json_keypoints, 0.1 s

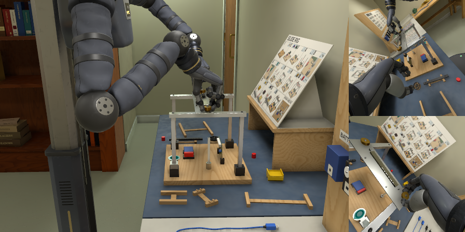R 362 -118 1073, 0 0 -100, 93 37 0, 16, tips 15 31 124, 23 62 125, 5 62 125, -10 40 60, -21 40 54. L 358 261 1042, 2 -14 -99, -14 98 -14, 33, tips 15 -23 124, 23 -70 125, 6 -71 125, -10 -40 66, -22 -39 59. Base. Camera 251 -1112 1362, 1 95 -30, 100 -2 -2
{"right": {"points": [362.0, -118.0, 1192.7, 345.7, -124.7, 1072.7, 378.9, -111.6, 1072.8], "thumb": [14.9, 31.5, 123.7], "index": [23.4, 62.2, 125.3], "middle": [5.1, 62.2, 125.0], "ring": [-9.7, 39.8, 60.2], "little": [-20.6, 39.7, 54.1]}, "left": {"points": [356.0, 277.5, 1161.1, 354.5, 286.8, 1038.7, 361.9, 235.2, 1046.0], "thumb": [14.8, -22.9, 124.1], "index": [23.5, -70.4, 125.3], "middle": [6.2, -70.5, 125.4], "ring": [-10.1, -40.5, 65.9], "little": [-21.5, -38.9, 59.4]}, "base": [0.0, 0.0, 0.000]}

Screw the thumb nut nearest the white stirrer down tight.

{"right": {"points": [361.5, -117.1, 1193.6, 351.6, -120.0, 1073.6, 371.8, -114.7, 1073.7], "thumb": [17.3, 52.9, 115.8], "index": [21.7, 51.4, 121.9], "middle": [6.0, 51.2, 119.9], "ring": [-9.8, 40.8, 57.9], "little": [-20.5, 39.7, 52.6]}, "left": {"points": [355.9, 277.9, 1161.1, 354.4, 287.1, 1038.6, 361.8, 235.6, 1045.9], "thumb": [15.0, -23.5, 124.1], "index": [23.4, -69.6, 125.3], "middle": [6.2, -70.6, 125.3], "ring": [-10.1, -40.5, 66.0], "little": [-21.2, -39.1, 58.8]}, "base": [0.0, -0.1, 0.000]}
